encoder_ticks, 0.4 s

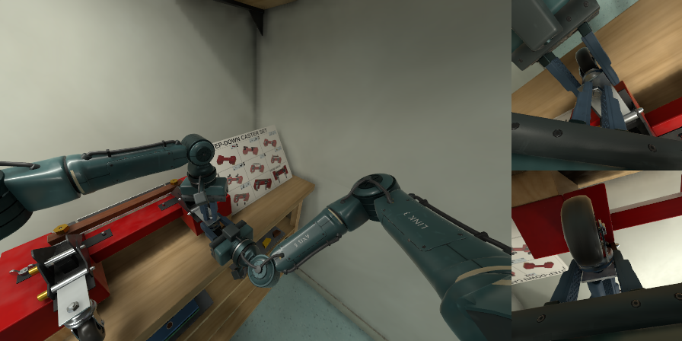R joints 79 28 -122 114 -39 -68 -59, 495 7 126, 86 51 0, -51 86 0, 43. L joints 96 12 -96 78 97 -86 -131, 496 8 153, 0 0 -100, 29 96 -1, 14. Torso joints 430. Base. Head -15 31. Camera 116 -24 521, 83 -23 -52, -27 -96 0
2943,2365,658,3341,1599,1272,1377,43,3144,2184,954,2940,3156,1065,558,14,430,0,0,2048,1872,2401

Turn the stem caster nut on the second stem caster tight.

2940,2365,657,3340,1595,1271,1378,4,3135,2187,964,2942,3141,1063,269,0,432,0,0,2048,1873,2401
